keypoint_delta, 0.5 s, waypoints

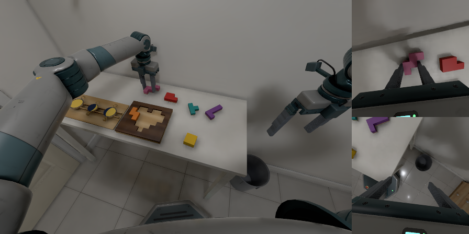R 395 418 268, 0 100 0, 100 0 10, 128. L -152 544 629, 0 100 0, 94 0 -35, 46. Camera 566, 0 79 61, 100 0 0

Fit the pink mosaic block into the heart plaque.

R500500500500500500500500500 L500475499491499504511499496
